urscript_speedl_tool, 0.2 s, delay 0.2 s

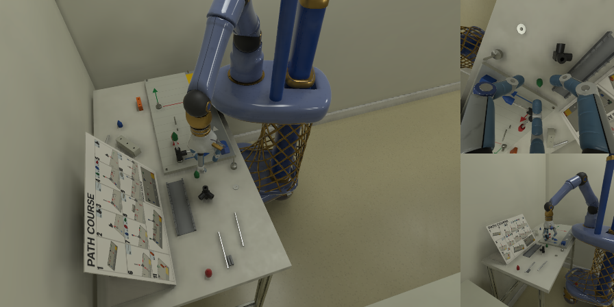R -91 753 597, 1 100 0, -92 1 -40, 49, tips 0 -33 146, 28 16 147, -28 16 146. Base. Camera 868, -1 77 64, 100 1 0

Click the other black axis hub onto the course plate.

speedl(in_tool([0.143, 0.012, 0.045, -0.03, -0.02, 1.52]), a=5)
rq_move(165)
set_thumb([0.000, 0.000, 0.000])
set_index([0.000, 0.000, 0.000])
set_middle([0.000, 0.000, 0.000])
set_base([0.000, 0.000, 0.00])
